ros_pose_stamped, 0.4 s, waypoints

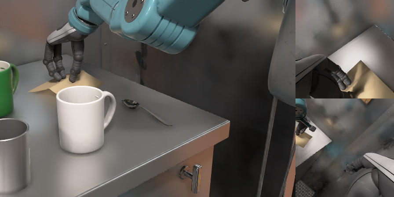R 398 -97 216, 0 0 -100, 100 0 0, 96, tips 15 -12 123, 21 106 124, 4 106 125. L 604 183 30, 0 0 -100, -95 -31 0, 15, tips 15 -33 125, 21 -62 126, 4 -62 126. Camera -209 740 400, 65 -65 -40, -70 -71 2
right_pose: {position: {x: 0.3983, y: -0.0966, z: 0.2158}, orientation: {x: -0.707, y: -0.707, z: 0.000, w: 0.000}}
right_gripper: {position: 0.0960}
right_thumb: {thumb_x: 0.0150, thumb_y: -0.0120, thumb_z: 0.1231}
right_index: {index_x: 0.0212, index_y: 0.1056, index_z: 0.1243}
right_middle: {middle_x: 0.0040, middle_y: 0.1063, middle_z: 0.1253}
left_pose: {position: {x: 0.6036, y: 0.1826, z: 0.0303}, orientation: {x: -0.810, y: 0.587, z: 0.000, w: 0.000}}
left_gripper: {position: 0.0146}
left_thumb: {thumb_x: 0.0147, thumb_y: -0.0326, thumb_z: 0.1247}
left_index: {index_x: 0.0212, index_y: -0.0620, index_z: 0.1259}
left_middle: {middle_x: 0.0043, middle_y: -0.0623, middle_z: 0.1256}

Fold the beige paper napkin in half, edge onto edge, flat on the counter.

left_pose: {position: {x: 0.6043, y: 0.1827, z: 0.0341}, orientation: {x: -0.810, y: 0.587, z: 0.001, w: 0.000}}
left_gripper: {position: 0.0079}
left_thumb: {thumb_x: 0.0159, thumb_y: -0.0369, thumb_z: 0.1236}
left_index: {index_x: 0.0212, index_y: -0.0592, index_z: 0.1248}
left_middle: {middle_x: 0.0043, middle_y: -0.0611, middle_z: 0.1249}
